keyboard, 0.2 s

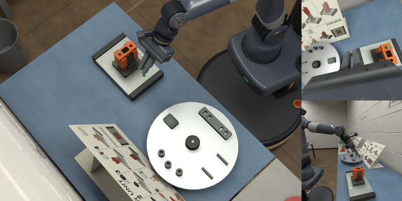R -56 1316 686, -45 80 -40, -66 0 75, 9. Base. Camera 1482, -2 92 40, 100 2 0

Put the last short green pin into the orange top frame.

> a16 r6 w43 x9
